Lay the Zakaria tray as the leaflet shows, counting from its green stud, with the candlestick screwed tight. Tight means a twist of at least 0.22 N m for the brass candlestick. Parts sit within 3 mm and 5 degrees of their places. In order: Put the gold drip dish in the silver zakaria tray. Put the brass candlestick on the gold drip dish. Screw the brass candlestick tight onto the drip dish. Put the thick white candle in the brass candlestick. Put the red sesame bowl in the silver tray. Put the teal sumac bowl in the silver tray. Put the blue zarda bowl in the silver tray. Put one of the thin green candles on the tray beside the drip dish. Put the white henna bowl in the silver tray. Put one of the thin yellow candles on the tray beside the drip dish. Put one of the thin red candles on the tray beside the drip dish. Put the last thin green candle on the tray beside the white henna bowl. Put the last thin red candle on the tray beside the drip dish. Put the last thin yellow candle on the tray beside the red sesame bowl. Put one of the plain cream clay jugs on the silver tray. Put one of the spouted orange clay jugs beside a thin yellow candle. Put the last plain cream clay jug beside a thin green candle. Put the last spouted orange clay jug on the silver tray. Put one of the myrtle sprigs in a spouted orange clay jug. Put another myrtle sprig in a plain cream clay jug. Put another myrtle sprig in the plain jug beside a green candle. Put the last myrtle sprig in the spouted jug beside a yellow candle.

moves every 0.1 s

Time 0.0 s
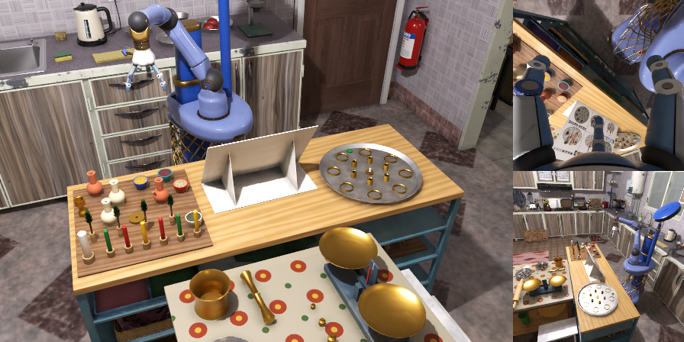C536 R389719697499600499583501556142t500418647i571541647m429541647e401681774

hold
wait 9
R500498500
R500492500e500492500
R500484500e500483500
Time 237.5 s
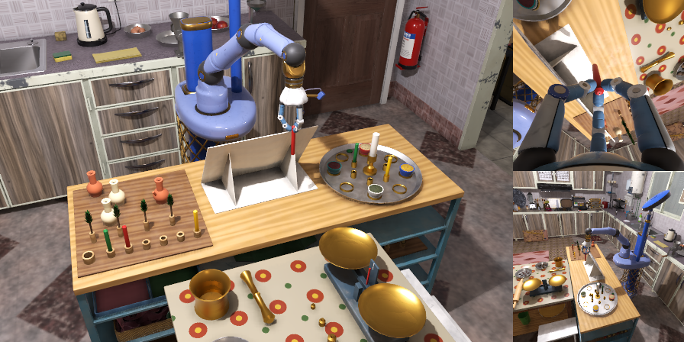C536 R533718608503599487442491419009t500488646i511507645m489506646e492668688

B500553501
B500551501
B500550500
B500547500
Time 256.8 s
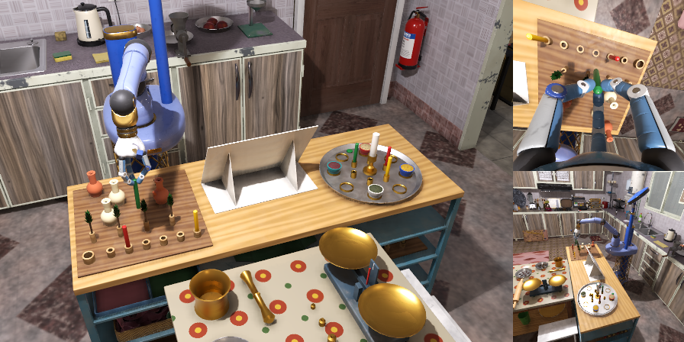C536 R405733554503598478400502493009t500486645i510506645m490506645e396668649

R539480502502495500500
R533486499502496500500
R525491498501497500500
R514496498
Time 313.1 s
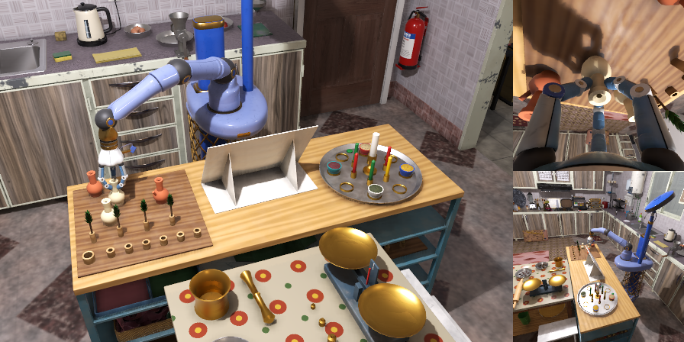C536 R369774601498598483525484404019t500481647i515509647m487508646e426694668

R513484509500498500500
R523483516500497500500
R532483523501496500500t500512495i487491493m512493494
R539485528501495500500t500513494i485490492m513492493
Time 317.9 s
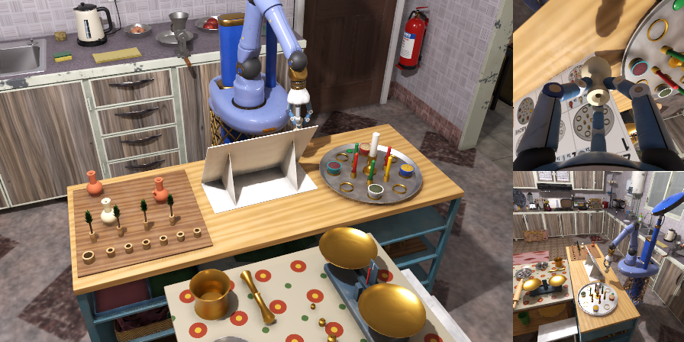C536 R542751671507599488577487437018t500481647i515508646m487507646e500642735

Ri486488492m512489493
hold
hold
R507500503500499500500
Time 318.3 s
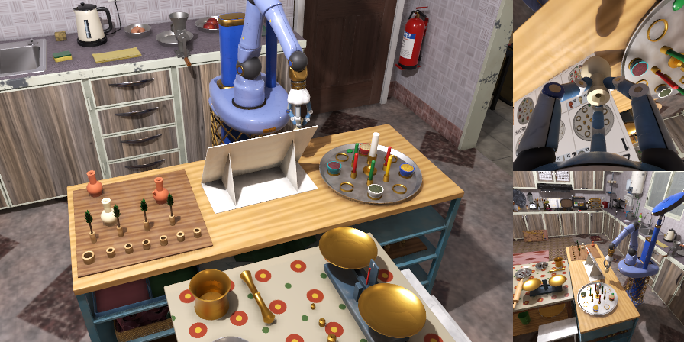C536 R542751671507599488577487437018t500481647i515508647m487507646e500642735

R515500506500498500500
R524501509500497500500
R533502511500496500500
R542503513500495500500
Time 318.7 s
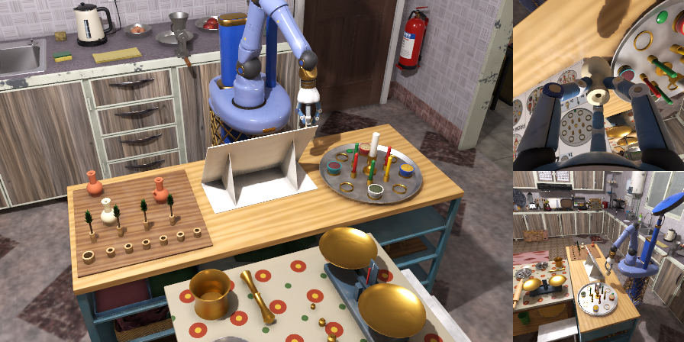C536 R554752675507599488580487441018t500481647i515508647m486507646e504643733

R548504515500494499500
R549504515500494499500
R549504513500494499500
R550505511500494499500
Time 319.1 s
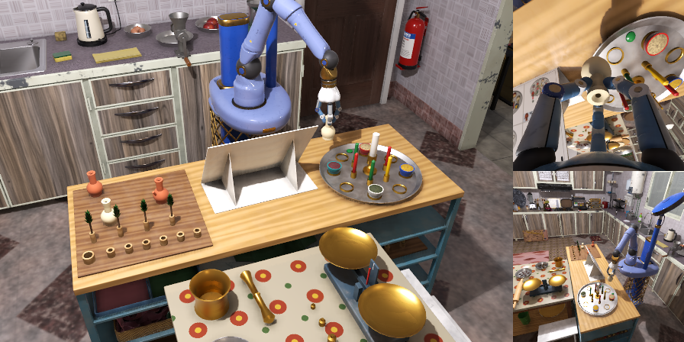C536 R576754681509599489585487449018t500481647i515508647m486507647e514646730

R551505509500494499500
R551505507500494499500
R551506504499494499500
R551507501499494499500
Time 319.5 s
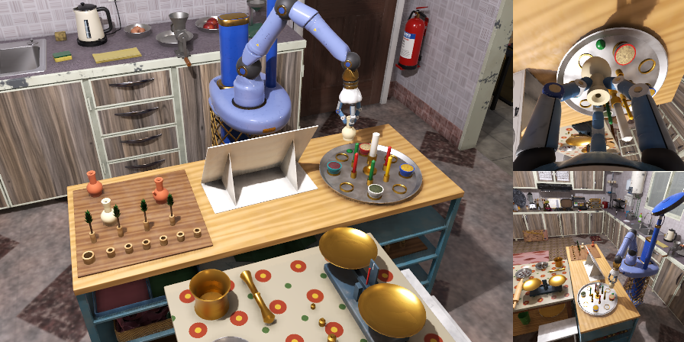C536 R598757684509599489589487456018t500481647i515508647m486507647e528653725

R552508497500494499500
R551509492500494499500
R550509488499493498500
R549510485499494498500
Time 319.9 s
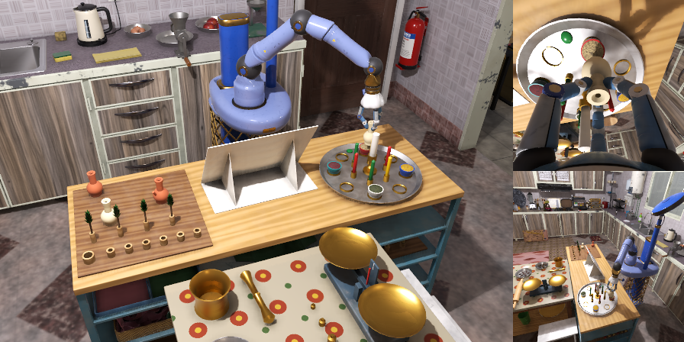C536 R620761680511599490593486465018t500481647i515508647m486507647e543666719

R548512484499494499500
R545515484499494499500
R541517485499494498500
R528519490
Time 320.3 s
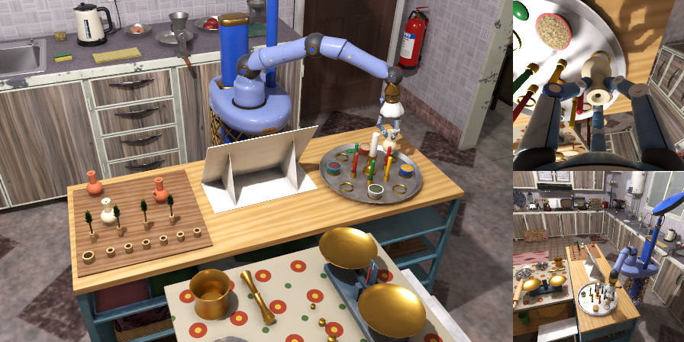C536 R638768674512599491595486472018t500481647i515508647m486507647e557686713

R515520494
R506514497499499499500
R502507498
hold
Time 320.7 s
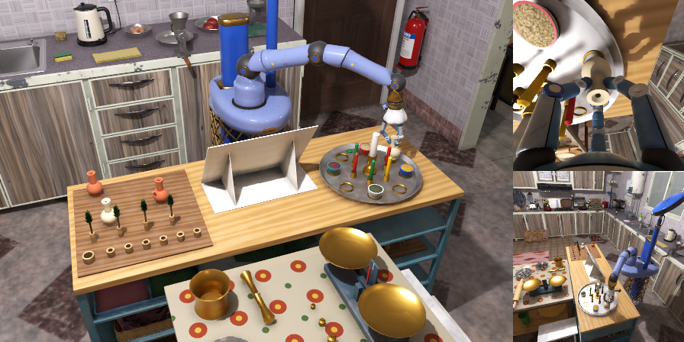C536 R641773673512599491595485473018t500481647i515508647m486507647e560694712

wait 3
Rt500516492i487489492m512489492
hold
hold
R500500500502500502500
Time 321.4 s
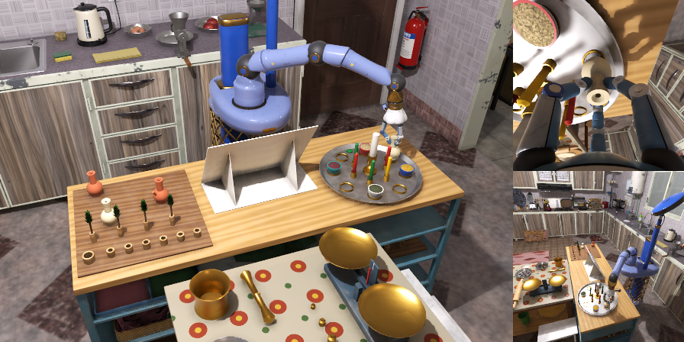C536 R641773673513599490595485473018t500481647i515508647m486507647e560694712

R502501499504500505500
R502502498504500505500
R500502499502500503500
R499501500
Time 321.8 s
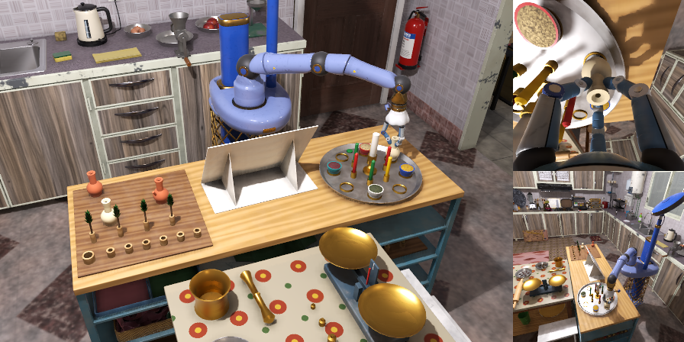C536 R641774672507600495596492473018t500481647i515508647m486507647e563705711

R499503500
R500505499
R501504498
R501504498
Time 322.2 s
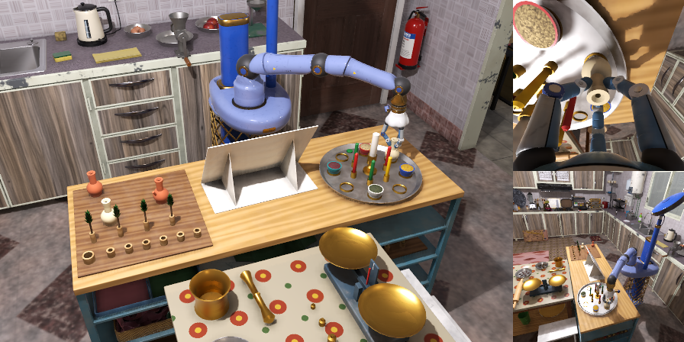C536 R641776672507600495596492473018t500481647i515508647m486507647e564707710

R500505499
R500499500
hold
hold
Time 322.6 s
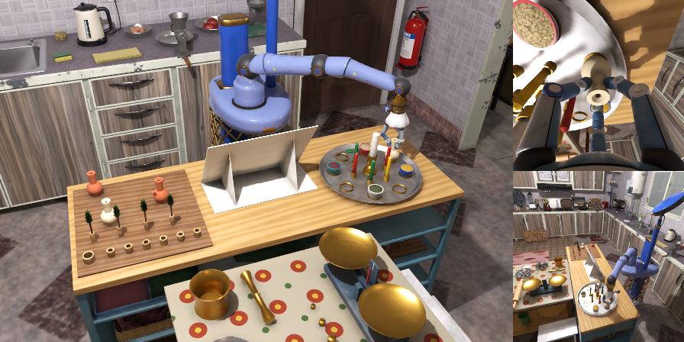C536 R642777672507600495596492473018t500481647i515508647m486507646e564708710

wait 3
Ri488490493m511490493
R500500500t500507497i494495497m505495497
Rt500499500i500500501m500499500
Ri501500500m499500500
Rt500499500i501501500m499501500
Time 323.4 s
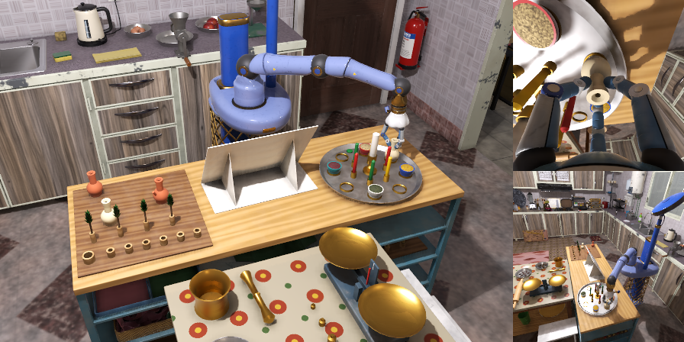C536 R642776672507600495596492473021t500479647i516508648m485508647e564708710

Rt500499499i502501499m498501499
Rt500497499i503502499m497502499
Rt500491500i508505500m491506500
Rt500487500i510506500m489507501
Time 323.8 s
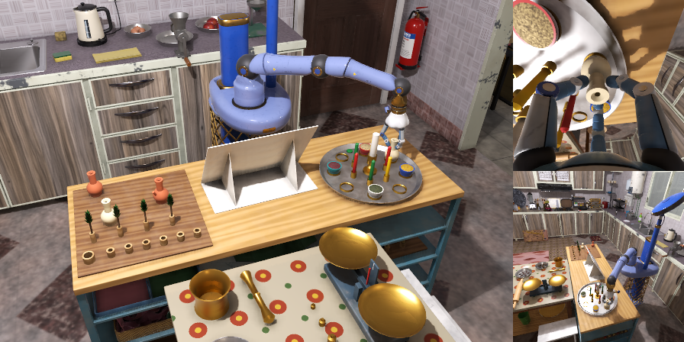C536 R642777672507600495596492473033t500473647i521511647m480511646e564708710

Rt500492500i508505500
Rt500498500m495503500
Rt500502500
Ri500501500
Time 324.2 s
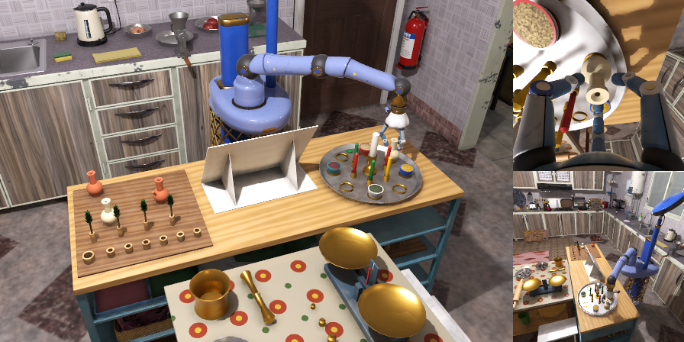C536 R642777672507600495596492473046t500468647i527515647m473515647e564708710

R500495500
R500489500
R497480500
R492472500500501500500
